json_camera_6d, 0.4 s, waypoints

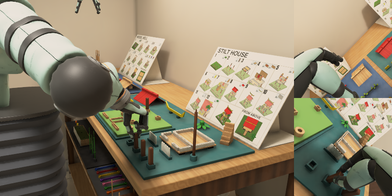R -31 106 799, 0 96 28, 91 -12 40, 0, tips 13 29 104, 14 45 106, 5 36 59. L -270 -395 1264, -1 96 28, -91 11 -40, 81, tips 13 10 103, 18 -89 104, 3 -90 105. Base. Camera 388, 0 -96 -28
{"right": {"position": [-0.031, 0.106, 0.799], "rotation": [-0.415, -0.258, 0.872, 0.910, -0.117, 0.398], "gripper": 0.000, "thumb": [0.013, 0.029, 0.104], "index": [0.014, 0.045, 0.106], "middle": [0.005, 0.036, 0.059]}, "left": {"position": [-0.270, -0.395, 1.264], "rotation": [0.412, 0.256, -0.875, -0.911, 0.106, -0.398], "gripper": 0.081, "thumb": [0.013, 0.010, 0.103], "index": [0.018, -0.089, 0.104], "middle": [0.003, -0.090, 0.105]}, "base": [0.000, 0.000, 0.000]}

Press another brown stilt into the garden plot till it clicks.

{"right": {"position": [-0.031, 0.104, 0.798], "rotation": [-0.415, -0.258, 0.872, 0.910, -0.116, 0.399], "gripper": 0.000, "thumb": [0.016, 0.057, 0.090], "index": [0.020, 0.016, 0.089], "middle": [0.005, 0.036, 0.055]}, "left": {"position": [-0.270, -0.395, 1.264], "rotation": [0.412, 0.256, -0.875, -0.911, 0.106, -0.398], "gripper": 0.081, "thumb": [0.013, 0.010, 0.103], "index": [0.018, -0.089, 0.104], "middle": [0.003, -0.090, 0.105]}, "base": [0.000, 0.000, 0.000]}
